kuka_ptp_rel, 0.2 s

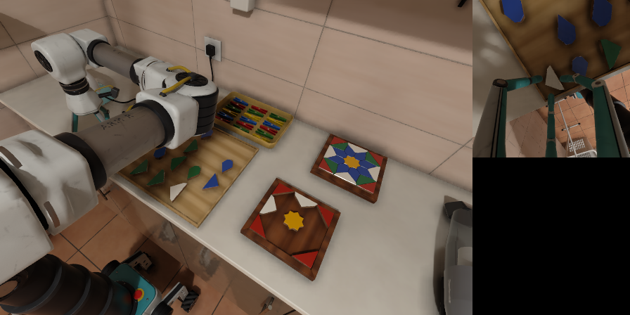R joints 76 1 -89 92 -104 91 58, 360 176 44, 0 0 -100, -84 -54 0, 44, tips 0 -29 199, 24 14 199, -24 14 200. Torso joints 440. Base. Camera 144 -430 598, 56 31 -76, 54 -84 5

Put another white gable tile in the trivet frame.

PTP_REL {A1 -0.36, A2 0.17, A3 -0.34, A4 0.04, A5 -0.37, A6 -0.36, A7 -0.05}
GRIP(43.5)
